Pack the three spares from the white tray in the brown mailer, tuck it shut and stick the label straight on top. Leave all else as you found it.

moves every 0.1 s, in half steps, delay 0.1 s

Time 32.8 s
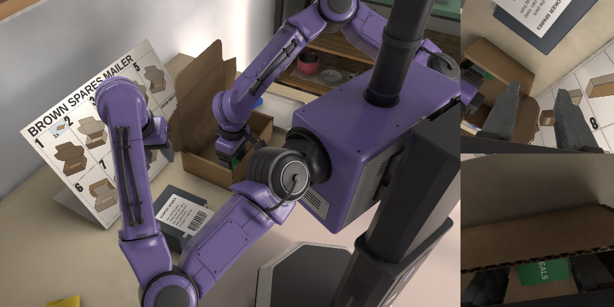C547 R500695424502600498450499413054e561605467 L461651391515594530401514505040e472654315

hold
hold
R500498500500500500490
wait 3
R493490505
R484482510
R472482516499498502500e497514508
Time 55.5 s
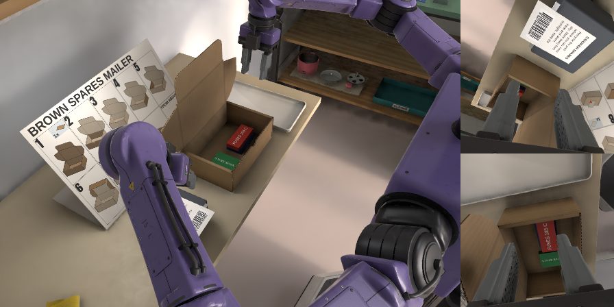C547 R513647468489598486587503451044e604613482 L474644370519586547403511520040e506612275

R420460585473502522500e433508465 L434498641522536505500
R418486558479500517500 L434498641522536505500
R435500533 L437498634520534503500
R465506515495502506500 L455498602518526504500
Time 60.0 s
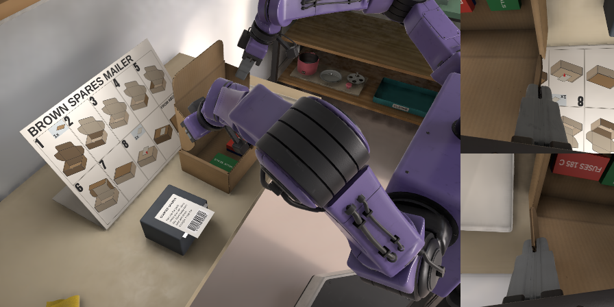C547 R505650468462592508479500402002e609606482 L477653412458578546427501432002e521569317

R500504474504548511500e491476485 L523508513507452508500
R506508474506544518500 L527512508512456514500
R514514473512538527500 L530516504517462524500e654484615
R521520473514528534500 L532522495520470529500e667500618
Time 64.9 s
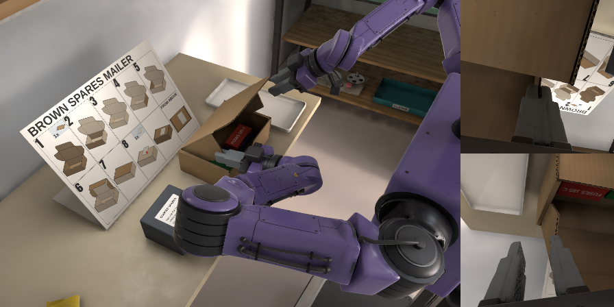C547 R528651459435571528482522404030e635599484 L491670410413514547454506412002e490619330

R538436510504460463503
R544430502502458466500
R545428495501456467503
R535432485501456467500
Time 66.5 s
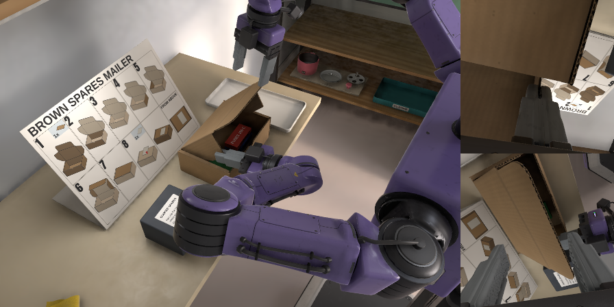C547 R506626431487599499575509434067e595585460 L491670410413514546454505411002e490619330

R434560445506468477500
R461566462
R487570474
R506572487
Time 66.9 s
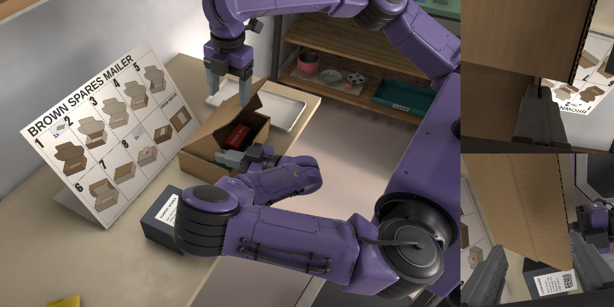C547 R495634420502600501586499450070e577592444 L491670410413514546454505411002e490619330

R515574491
R511578496503500502500e505520532
R503582502503502505500e502524532
R494574508510502516500e507518533
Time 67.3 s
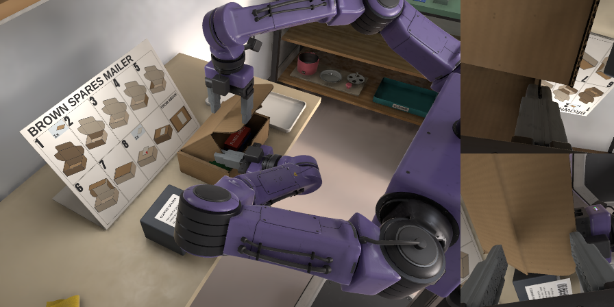C547 R497644417503600501587498452071e577594447 L491670410412515546454506411002e490619330

R487562513516502525500
R488542511516502525500
R493524509511500519500
hold
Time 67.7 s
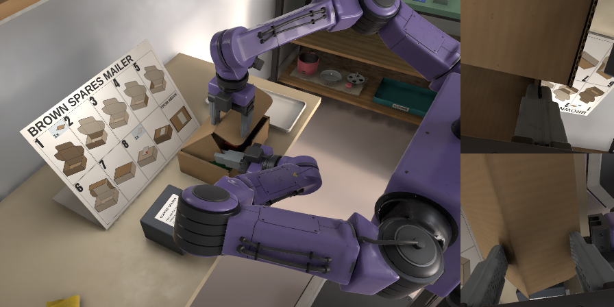C547 R496654418494600506587508451071e578596451 L491671410412515546454505411002e490619330

hold
hold
hold
L502496501502500501514
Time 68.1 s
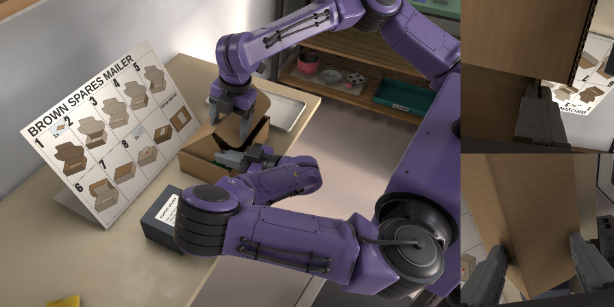C547 R495655419490599508587512452071e579596452 L491670410412515546454505411002e490620330

L502496501502500501507
hold
hold
L500502500500502500514
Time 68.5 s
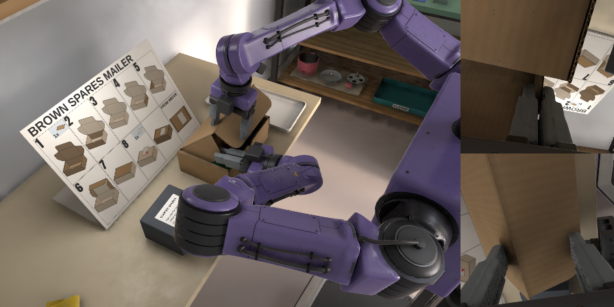C547 R495655419490599508587512452070e579596452 L491670410412514546454505411008e490620330

hold
L502500497500500500500e496516489
L525496479501498498500e493552477
L549492457504494495500e491602457
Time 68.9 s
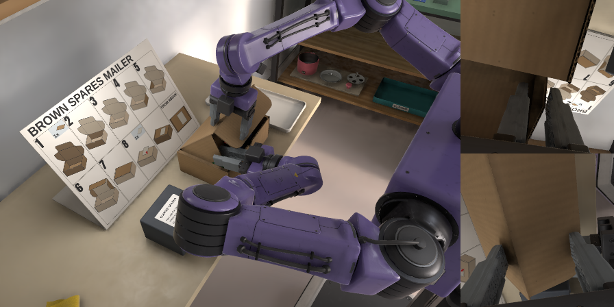C547 R495655419490599508587512452070e579596452 L491670410413514547454506412022e490620330

L546492442507484488500e496640441
L525494440511472480497e510668433
L498498442513464474507e528674433
L481502444514460473500e547674438
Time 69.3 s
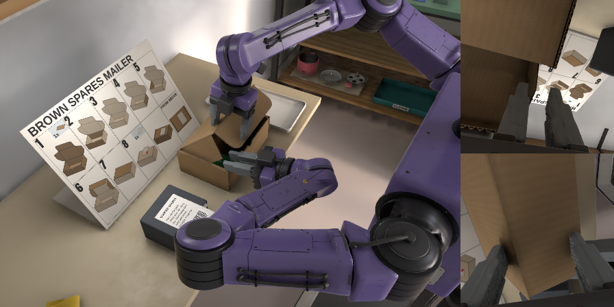C547 R495655419490599508587512452070e579596452 L498669404411517542459511409020e489637323

L475504444513460474500e558660446
L477506449513464477500e572650458
L480506451513464477500e598658470
L479504453514464476503e622664488
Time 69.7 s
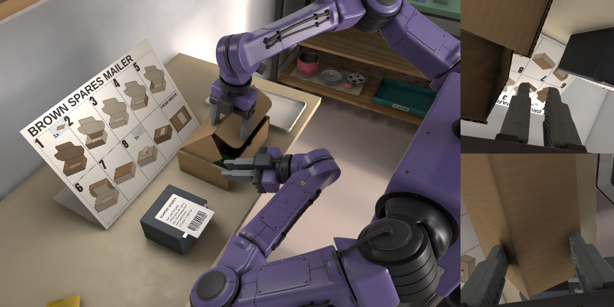C547 R495655419490599508587512452070e579596452 L495669396408529526480521404019e497662314

L476506453514460473497e642658511
L472506455512456472500e648636533
L470508461512460472500e633602547
L468508469511470470500e604568547
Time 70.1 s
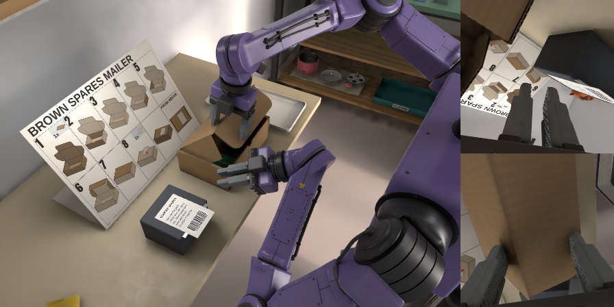C547 R495655419490599508587512452070e579596452 L492669390409540511502530405016e515685314

L465506483514486470497e560536530
L461504497514506470500e507504501
L457500512515524471500e443464460
L454498525517536472500e393422425
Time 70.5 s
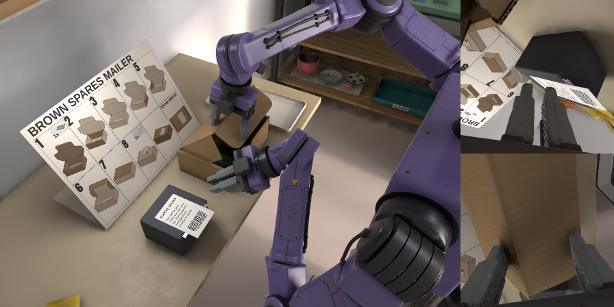C547 R495655419490599508587512452070e579596452 L487670386416554504518535408013e527693320

L453496534517540472500e374394408
L452494541515542471500e383380407
L452494544515542471496e408382414
L451494545516544470500e431394422
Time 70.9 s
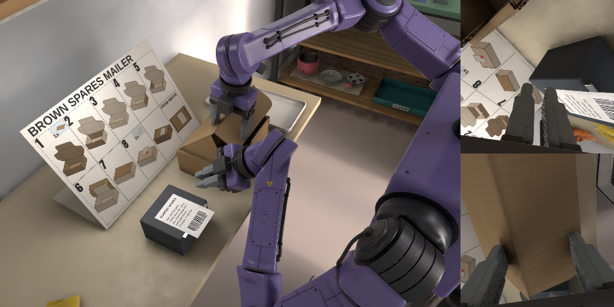C547 R495655419490599508587512452070e579596452 L480669391427564524505540409013e511681309

L453494547518544471500e452408431
L454496545518544471500e468426444
L457496545518544471500e478438457
L460500544518544471500e482444465
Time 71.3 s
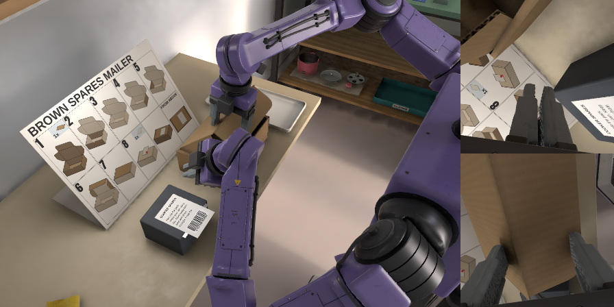C547 R495655419490599508587512451070e579596452 L473669398445571543492548412008e502666298

L461504543518544471500e483448476
L463508540516544470503e482452488
L464512538516542470503e481458498
L467516538515542468496e480464512
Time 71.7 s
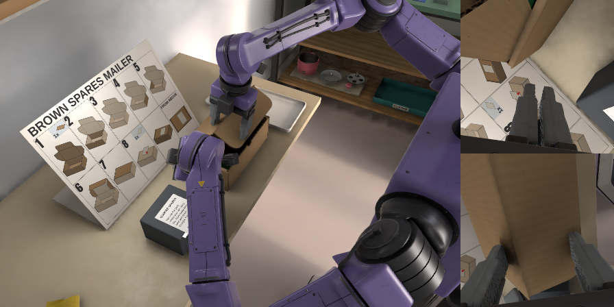C547 R495655419490599508587512451070e579596452 L467669404468574560481557420011e499658294

L469520536514542470495e480470522
L470524535514542470500e480476535
L474526533514542470495e480480545
L477526533512542469500e478480557
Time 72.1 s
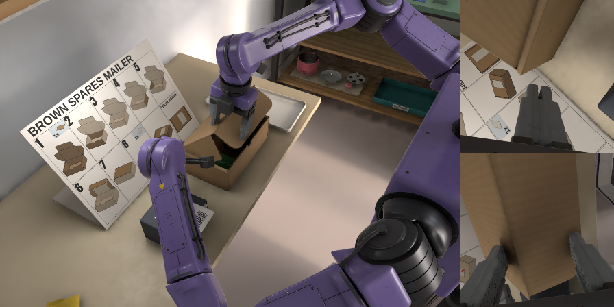C547 R495655419490599508587512451070e579596452 L463672409494572569474565429002e496653297

L479524532512542469500e479480568
L485522532511542470500e479482581
L492522542511538473500e486490591
L507528565509530479500
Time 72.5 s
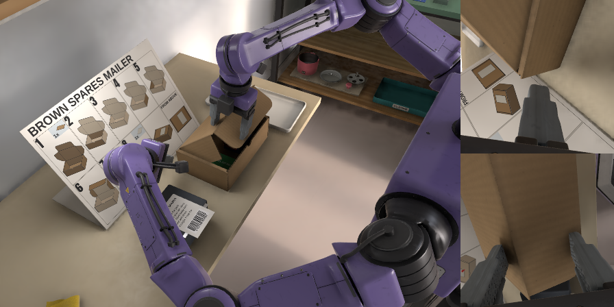C547 R495655419490599508587512451070e579596452 L459675414522567571471574440000e493650306

L524534586506520487500
L544534602
L558530594501504498500e509516563
L559520570
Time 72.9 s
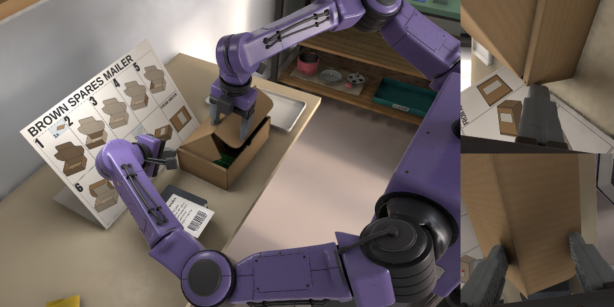C547 R495655419490599508587512451070e579596452 L461680424538561570470579447000e492650322

L552514541
L535508520
hold
hold
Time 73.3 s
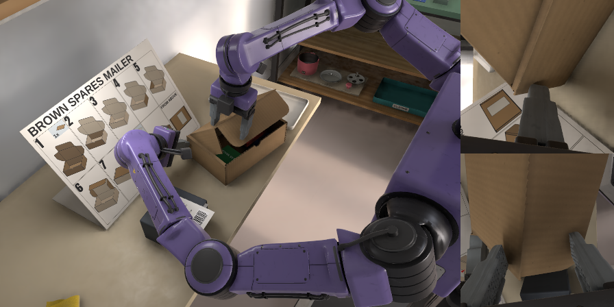C547 R495655419491599508587512451070e579596452 L469682433538561570470580447000e493652325

hold
hold
R496508502500500500500
R495516503
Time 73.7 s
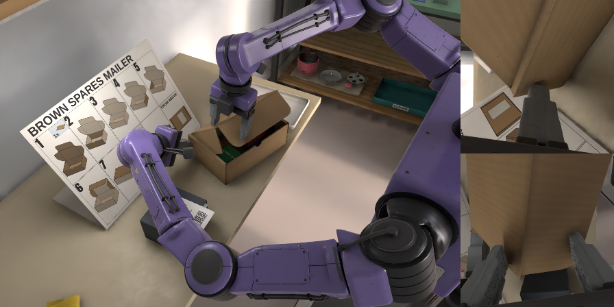C547 R495655419491599508587512451070e579596452 L469682433538560570470580447000e493652325

R491528505500500497500
R488536508498500496500
R484540510495500493500
R482544513495500493500
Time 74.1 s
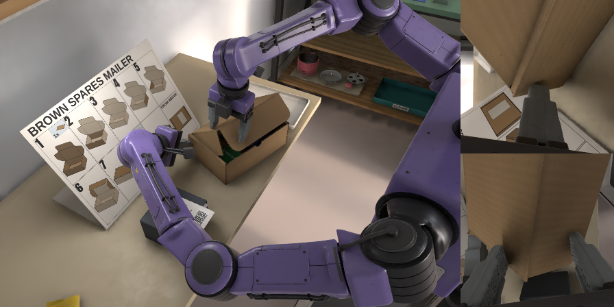C547 R494659419492599507587510451071e578598452 L470682433538561570470580447000e493652325

R482546513497500495500
R486546512500500500500
R493546505507500511500
R502542501514498521500e514498521
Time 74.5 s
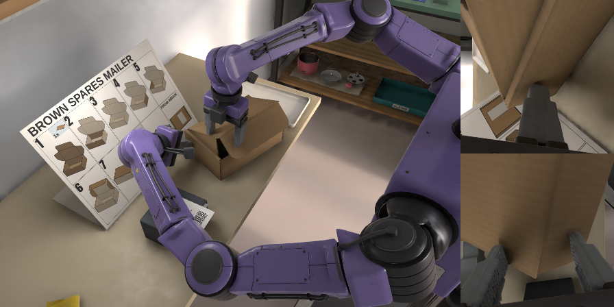C547 R492665421495600506587507450071e575602451 L470682434538561570470579447000e493652325

R511540496516498528500
R515534494518498529500
R513522493513500523500
hold
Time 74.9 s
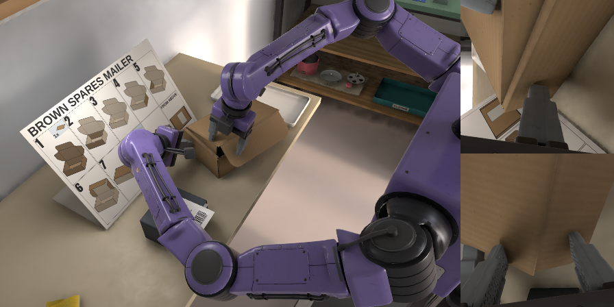C547 R493670420481597514585523452070e578601454 L470682434538561570470579447000e493652325

R504506498
hold
hold
hold
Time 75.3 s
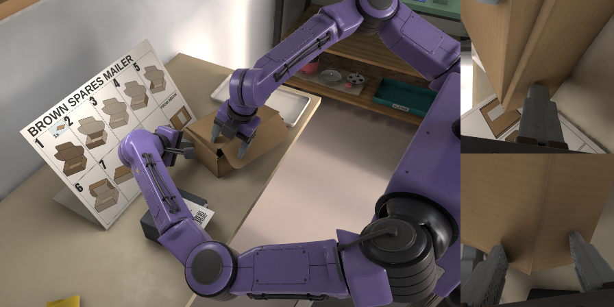C547 R494671420478596516584527453070e579599454 L470682433538561570470579447000e493652325

R503502500498500496500
R504504498495500491500
R507506495491498485500
R508508493486498479504
R508512493482500471500
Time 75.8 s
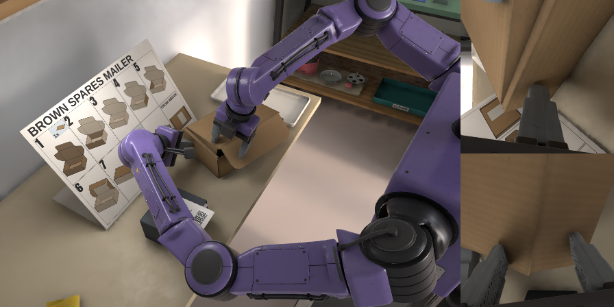C547 R495672419482598513585522452071e578600454 L470682433538561570470579447000e493652325

R507514495479500463503
R505516497477500459500
R505516497476500460500
R504516498481500467500
